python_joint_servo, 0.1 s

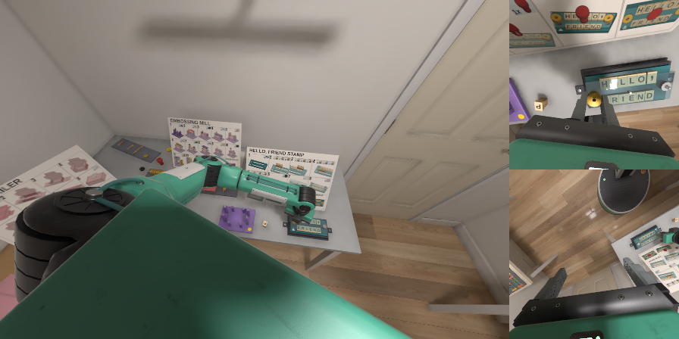R joints 47 77 -24 127 -83 114 -134, 406 -412 494, 0 0 -100, 0 100 0, 110. L joints 49 19 -87 91 51 -80 -103, 473 17 64, -1 0 -100, 4 -100 0, 25. Torso joints 842. Base. Head 29 52. Camera 120 34 827, 54 30 -78, 48 -88 0
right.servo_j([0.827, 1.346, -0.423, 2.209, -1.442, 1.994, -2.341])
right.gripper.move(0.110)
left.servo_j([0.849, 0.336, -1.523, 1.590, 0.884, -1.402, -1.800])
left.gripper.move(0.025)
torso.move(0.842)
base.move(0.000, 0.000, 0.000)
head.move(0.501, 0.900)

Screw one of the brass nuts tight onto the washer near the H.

right.servo_j([0.828, 1.345, -0.424, 2.208, -1.443, 1.995, -2.341])
left.servo_j([0.823, 0.333, -1.490, 1.585, 0.864, -1.419, -1.653])
left.gripper.move(0.000)
